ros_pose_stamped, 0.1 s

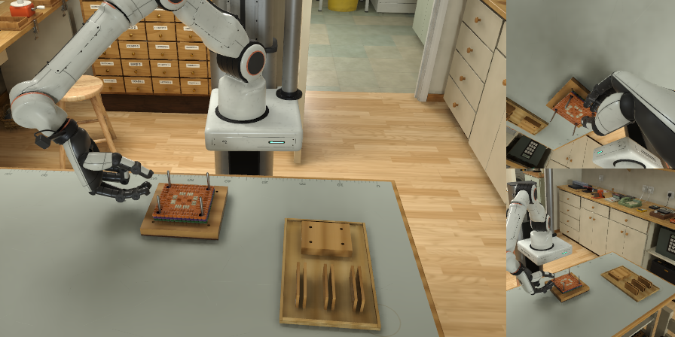R 515 -223 93, -4 97 -24, 2 -24 -97, 20, tips 22 46 177, 33 87 178, 9 87 178, -15 57 94, -30 56 84. Base. Camera 1461 37 772, -83 0 -56, 0 100 1
pose: {position: {x: 0.5147, y: -0.2230, z: 0.0933}, orientation: {x: -0.788, y: -0.021, z: 0.012, w: 0.616}}
gripper: {position: 0.0204}
thumb: {thumb_x: 0.0216, thumb_y: 0.0456, thumb_z: 0.1768}
index: {index_x: 0.0334, index_y: 0.0873, index_z: 0.1780}
middle: {middle_x: 0.0094, middle_y: 0.0874, middle_z: 0.1778}
ring: {ring_x: -0.0145, ring_y: 0.0568, ring_z: 0.0935}
little: {little_x: -0.0303, little_y: 0.0557, little_z: 0.0841}
base: {forward: 0.0000, left: 0.0000, turn_left: 0.000}

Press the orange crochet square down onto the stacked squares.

pose: {position: {x: 0.5137, y: -0.2206, z: 0.1042}, orientation: {x: -0.803, y: -0.016, z: 0.011, w: 0.596}}
gripper: {position: 0.0249}
thumb: {thumb_x: 0.0216, thumb_y: 0.0436, thumb_z: 0.1768}
index: {index_x: 0.0334, index_y: 0.0893, index_z: 0.1780}
middle: {middle_x: 0.0094, middle_y: 0.0894, middle_z: 0.1778}
ring: {ring_x: -0.0145, ring_y: 0.0568, ring_z: 0.0937}
little: {little_x: -0.0302, little_y: 0.0557, little_z: 0.0842}
base: {forward: -0.0001, left: -0.0001, turn_left: 0.000}
